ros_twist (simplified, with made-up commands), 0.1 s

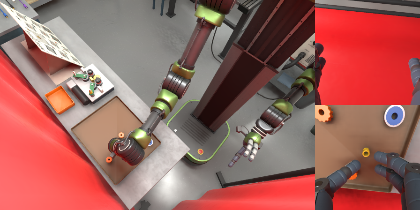R 650 -184 924, 0 0 -100, -16 99 0, 20, tips 0 -19 146, 12 18 147, -12 18 147. L 360 215 1068, 100 0 7, 7 0 -100, 126, tips 0 75 145, 12 -74 147, -12 -74 147. Base. Camera 721 22 1857, -36 -24 -90, -67 74 7

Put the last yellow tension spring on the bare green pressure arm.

right_twist: {linear: {x: 0.005, y: -0.007, z: -0.097}, angular: {x: 0.00, y: 0.00, z: 0.00}}
right_gripper: {position: 0.020}
right_thumb: {thumb_x: 0.000, thumb_y: 0.000, thumb_z: 0.000}
right_index: {index_x: 0.000, index_y: 0.000, index_z: 0.000}
right_middle: {middle_x: 0.000, middle_y: 0.000, middle_z: 0.000}
left_twist: {linear: {x: 0.000, y: 0.000, z: 0.000}, angular: {x: 0.00, y: 0.00, z: 0.00}}
left_gripper: {position: 0.126}
left_thumb: {thumb_x: 0.000, thumb_y: 0.000, thumb_z: 0.000}
left_index: {index_x: 0.000, index_y: 0.000, index_z: 0.000}
left_middle: {middle_x: 0.000, middle_y: 0.000, middle_z: 0.000}
cmd_vel: {linear: {x: 0.000, y: 0.000}, angular: {z: 0.00}}
